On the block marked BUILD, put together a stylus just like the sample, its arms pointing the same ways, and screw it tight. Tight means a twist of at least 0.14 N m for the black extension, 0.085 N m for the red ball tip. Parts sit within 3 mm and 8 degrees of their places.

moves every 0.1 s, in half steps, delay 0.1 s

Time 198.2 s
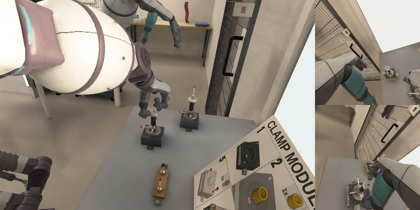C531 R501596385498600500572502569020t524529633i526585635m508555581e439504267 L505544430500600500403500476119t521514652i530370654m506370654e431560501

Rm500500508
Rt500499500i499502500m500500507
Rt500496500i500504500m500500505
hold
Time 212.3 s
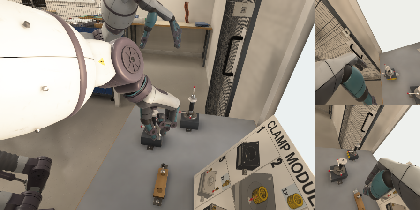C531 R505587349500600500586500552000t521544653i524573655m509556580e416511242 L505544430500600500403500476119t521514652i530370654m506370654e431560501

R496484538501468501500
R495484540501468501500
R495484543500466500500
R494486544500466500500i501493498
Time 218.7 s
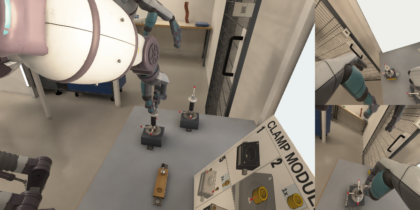C531 R500589385497600502557500582000t521543653i524573655m509555583e436499267 L505544430500600500403500476119t521514652i530370654m506370654e431560501

R500502500500526500500t501504499i500497499
R500502500500526500500
R499500501499524499500t501505499i500496499
R500500500499524499500t501504499i500497499
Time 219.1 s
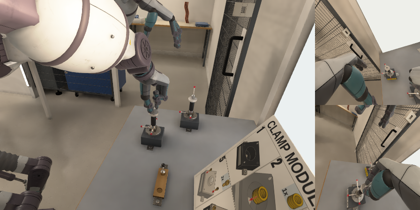C531 R500589385497600503571500571000t521544653i524573655m509555583e433489272 L505544430500600500403500476119t521514652i530370654m506370654e431560501

R500502500499524499500t502505499i501496499
R500502500500522500500t502504499
R500502500500518500500
R500500500500516500500t501505499
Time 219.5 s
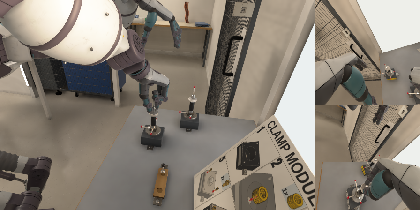C531 R500589385498600503580500560000t521544653i524573655m509555583e431482278 L505544430500600500403500476119t521514652i530370654m506370654e431560501

R500500500499512499500t501504499
R500502500499508499500
hold
hold
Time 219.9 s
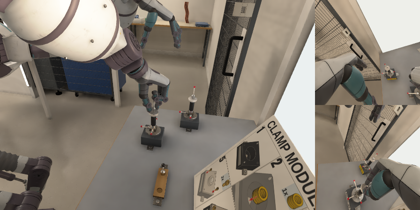C531 R500589385499600503585499553000t522544653i524573655m509555583e430479281 L505544430500600500403500476119t521514652i530370654m506370654e431560501

hold
Re506508494
R501500501e507518487
R500500500e508522483
R500500500e508522483
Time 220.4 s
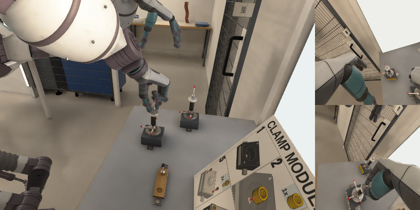C531 R500589385499600503585499553000t522544653i524573655m509555583e431481280 L505544430500600500403500476119t521514652i530370654m506370654e431560501

Rt501505499
R500500500t501504499i500497499
hold
Rm500500501
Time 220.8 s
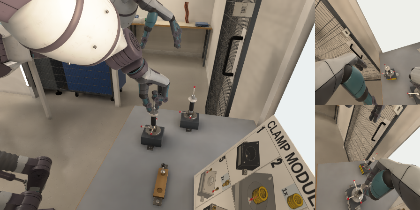C531 R500589385499600503585499553000t522544653i524573655m509555583e432483277 L505544430500600500403500476119t521514652i530370654m506370654e431560501

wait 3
Rt501502499i500498499
Rt499500500i500499500
Rt500499500i500501500
hold
Rt500499500i500501500
Ri500502500
Rt500497500i499503500
hold
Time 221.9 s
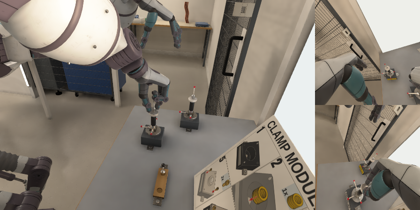C531 R500589385499600503585499553003t521542653i524575655m509555584e432483277 L505544430500600500403500476119t521514652i530370654m506370654e431560501

Rm500500503
hold
R500502500e503506497
R500502500497500500500m500500503e507512496
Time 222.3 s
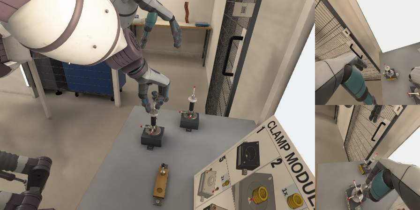C531 R500589385499600503585499553007t521539653i523578655m509555586e432483277 L505544430500600500403500476119t521514652i530370654m506370654e431560501

R501504499e508516494
R503504500496500499500m499500504e510518493
R503504500m499500504
hold
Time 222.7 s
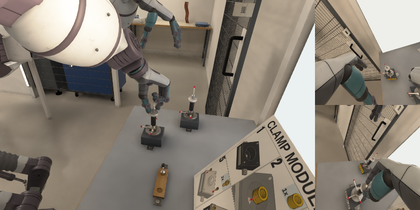C531 R500589385499600501585500553007t521539653i523578655m509555589e433486276 L505544430500600500403500476119t521514652i530370654m506370654e431560501

Rm500500503
Rm500500501
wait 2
Rt500504500i500496500
Rt500505500i501495500
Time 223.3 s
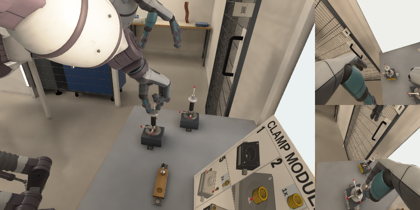C531 R501590385500600500585500553006t521539653i523578655m508555593e433487276 L505544430500600500403500476119t521514652i530370654m506370654e431560501

Rt500505500i501494500
Rt500499500i501494500
Rt500502499i500498499
Rt501506498i501495498m500500498
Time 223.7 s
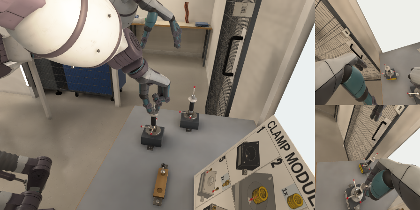C531 R501589385500600500585500553002t521541654i524573656m508555593e433487276 L505544430500600500403500476119t521514652i530370654m506370654e431560501

Rt501509497i501494497m501499496
Rt501508498
Rm500500496
Rm500500496
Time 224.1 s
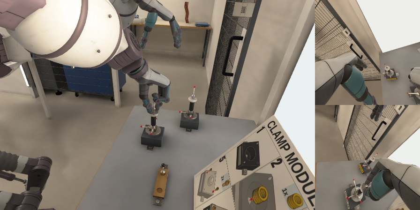C531 R500590385500600500585500553000t522543653i524573655m509554589e434487276 L505544430500600500403500476119t521514652i530370654m506370654e431560501

Rm500500496
Rm500500496
hold
Rm500500496
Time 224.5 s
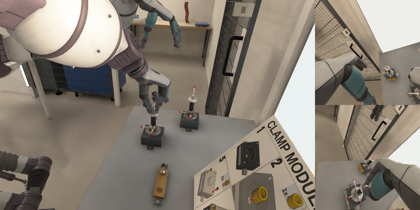C531 R500590385500600500585500553000t522543653i524573655m509554584e434487276 L505544430500600500403500476119t521514652i530370654m506370654e431560501

hold
Rm500500497
Rm500501497
hold
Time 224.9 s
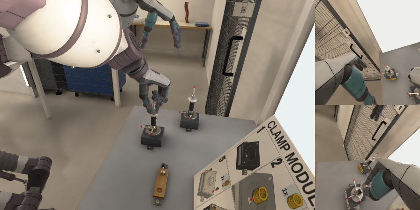C531 R500590385500600500585500553000t522543653i524573655m509554580e434487276 L505544430500600500403500476119t521514652i530370654m506370654e431560501

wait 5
Rt501503499i501497499m500500502
Rt500496500i501504500m500500503
Rt498496500i502504500m500500503
Rt493498500i505502500m500500503
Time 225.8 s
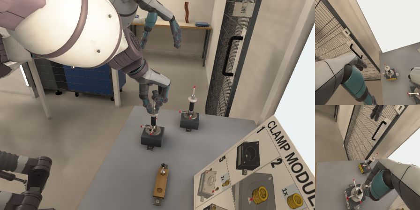C531 R501590385500600500585500553002t522542653i525574654m509555580e434487276 L505544430500600500403500476119t521514652i530370654m506370654e431560501

Rt489503500i510498500m500500503
Rt488506500i511494500
Rt492508500i508493500m500500502
Rt498508500i501493500
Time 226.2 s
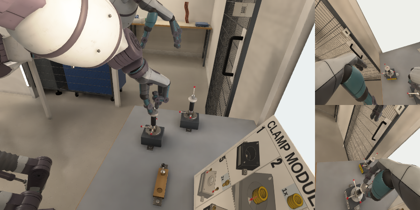C531 R501590385500600500585500553002t511542653i535574655m509555584e433487276 L505544430500600500403500476119t521514652i530370654m506370654e431560501

Rt505508499i496492498m500500502
Rt508508499i495491498
Rt508504500i496496499
hold
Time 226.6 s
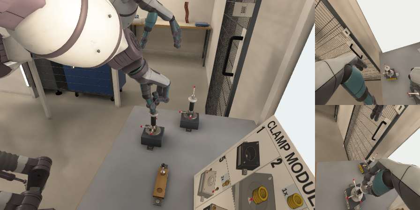C531 R501590385500600500585500553000t510549653i535566654m509555586e433487276 L505544430500600500403500476119t521514652i530370654m506370654e431560501

Rt508503499i497497498
Rt509504499i497497498
Rt510504498i496497498m500500501
Rt510505498i495496498
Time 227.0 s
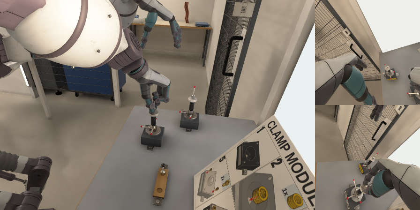C531 R501590385500600500585500553000t512547653i532568655m509555586e433487276 L505544430500600500403500476119t521514652i530370654m506370654e431560501

Rt511505498i495495498
hold
Rt508508498i498494498
Rt504499500i499502500
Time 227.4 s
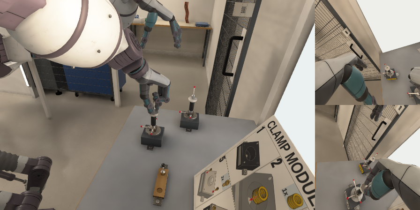C531 R501590385500600500585500553000t519543653i526571655m509555587e434487276 L505544430500600500403500476119t521514652i530370654m506370654e431560501

Rt503496500i499505500
Rt501495499i499505499
Rt496497499i503503499
Rt490501500i509499500
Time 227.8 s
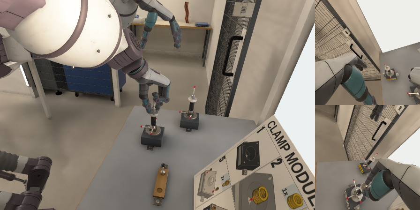C531 R500590385500600500585500553005t523540653i524575655m509555587e433487276 L505544430500600500403500476119t521514652i530370654m506370654e431560501

Rt486506500i512495500
Rt488508500i511493500
Rt495508500i504493500
Rt503508500i498492499
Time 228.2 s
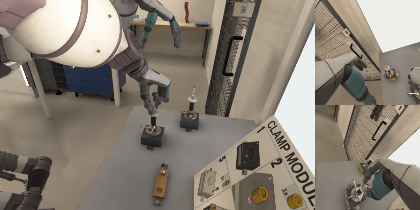C531 R501590385500600500585500553002t511542653i535573654m509555587e433487276 L505544430500600500403500476119t521514652i530370654m506370654e431560501

Rt508509499i495491498
Rt509505500i496494499
Ri497497499
Rt508503499
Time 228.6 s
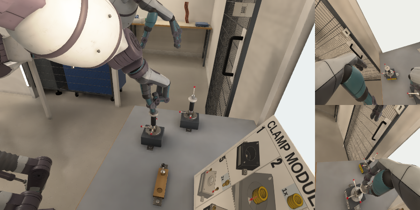C531 R501590385500600500585500553000t510549653i534566654m509555587e433487276 L505544430500600500403500476119t521514652i530370654m506370654e431560501

Rt508504499i496497498
Rt509504498i496497498
Rt510505498i495497498
Rt510505498i495496498
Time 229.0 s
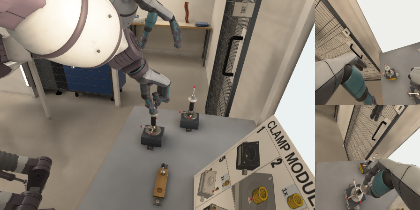C531 R501590385500600500585500553000t513546653i531569655m509555587e434487276 L505544430500600500403500476119t521514652i530370654m506370654e431560501

Rt510506498i496495498
Rt509508498
Rt505500500i498501500
Rt503497500i499504500
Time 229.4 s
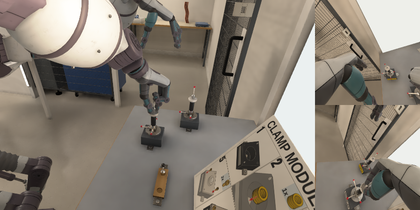C531 R501590385500600500585500553000t520543653i525572655m509555587e434487276 L505544430500600500403500476119t521514652i530370654m506370654e431560501

Rt502496500i499505500
Rt498497499i501504499
Rt492499500i506501500
Rt487504500i511496500
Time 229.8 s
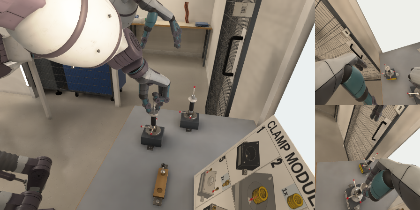C531 R500590385500600500585500553006t522539653i524576655m509555587e433487276 L505544430500600500403500476119t521514652i530370654m506370654e431560501

Rt487507500i512493500
Rt493508500i508492500
Rt500508499i501493499
Rt506509499i496492498
